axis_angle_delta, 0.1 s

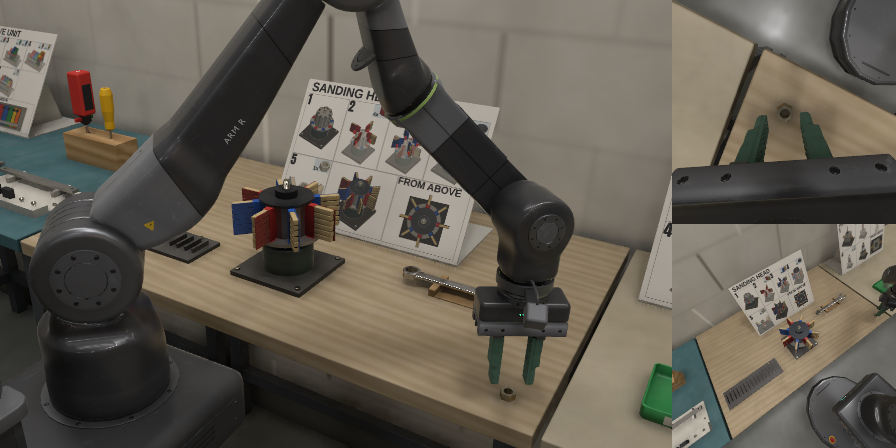R 354 -427 39, 0 0 -100, -47 88 0, 35. Base. Camera -416 -582 603, 79 44 -42, 49 -87 1

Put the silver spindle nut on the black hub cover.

position: 0.0 0.1 -0.7
base: 0.0 0.0 0.0
